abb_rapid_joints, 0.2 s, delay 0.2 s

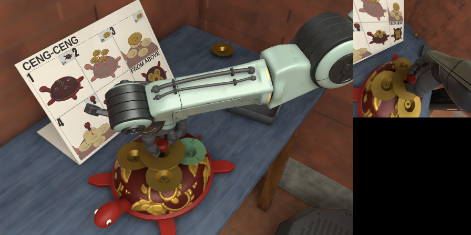R joints -44 52 33 -29 -109 126, 601 349 127, 0 0 -100, 7 -100 0, 25, tips 20 34 148, 31 78 150, 8 78 150, -14 49 77. Torso joints 747. Camera 298 768 741, 37 -60 -71, -85 -53 0
MoveAbsJ [-43.6,52.2,33.2,-29.1,-108.6,125.8], vmax, fine, tool0;
g_MoveTo 25.2;
Set_thumb [19.6,33.5,148.0];
Set_index [30.8,77.8,149.7];
Set_middle [7.7,78.0,149.5];
Set_ring [-13.6,48.6,76.8];
Set_torso [746.6];

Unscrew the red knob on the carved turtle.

MoveAbsJ [-44.7,43.6,50.3,-34.8,-107.9,108.2], vmax, fine, tool0;
g_MoveTo 10.2;
Set_thumb [21.7,52.8,142.3];
Set_index [29.4,66.9,146.7];
Set_middle [7.3,67.3,145.3];
Set_ring [-13.6,49.2,71.9];
